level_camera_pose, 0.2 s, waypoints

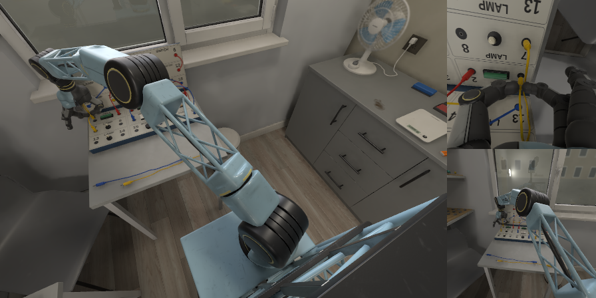R -643 617 668, -12 98 13, -87 -4 -49, 4, tips 0 -16 159, 30 95 177, 0 11 161, -30 108 171. Base. Camera 693, 0 80 60, 100 0 0
R339654417488598513413496451004t500500500i500500500m500500500r500500500 B500500500

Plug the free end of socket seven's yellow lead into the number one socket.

R339654417490599513413497451000t500506497i500499500m500492495r500499500 B500500499
